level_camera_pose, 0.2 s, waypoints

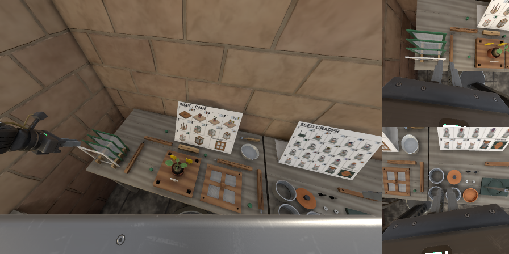R 601 473 82, 0 94 34, 100 0 0, 11. L -495 470 282, 21 87 45, 90 0 -43, 14. Base. Head 0 52. Camera 828, 0 79 62, 100 0 0
R650618271500594534600500500011 L376618321521587545590500457014 B500500500 E500500

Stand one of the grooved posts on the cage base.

B499500497
